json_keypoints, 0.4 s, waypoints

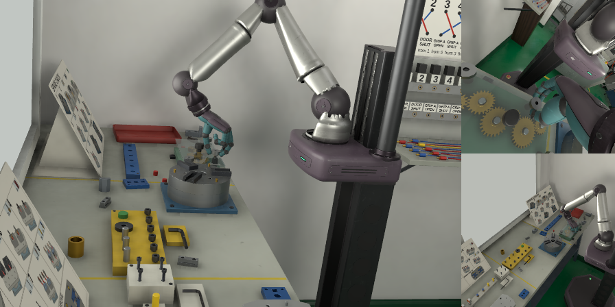R 364 -122 72, 0 0 -100, -99 14 0, 23, tips 15 28 124, 24 67 126, 6 65 126, -10 40 66, -21 39 59. Base. Camera 806 1627 631, -26 -92 -30, -97 23 11
{"arm": {"points": [364.4, -122.3, 192.0, 385.1, -125.1, 71.9, 342.5, -118.9, 72.1], "thumb": [15.2, 27.9, 124.3], "index": [23.8, 66.8, 125.8], "middle": [6.0, 65.2, 125.8], "ring": [-10.1, 40.3, 66.0], "little": [-21.0, 38.8, 59.2]}, "base": [0.0, 0.0, 0.000]}

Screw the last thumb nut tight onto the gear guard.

{"arm": {"points": [364.6, -122.4, 191.8, 377.0, -124.0, 71.7, 351.2, -120.3, 71.8], "thumb": [17.0, 45.1, 118.8], "index": [22.0, 55.1, 122.6], "middle": [6.0, 55.5, 121.3], "ring": [-10.0, 40.2, 60.7], "little": [-20.0, 39.8, 54.0]}, "base": [-0.2, 0.0, 0.000]}
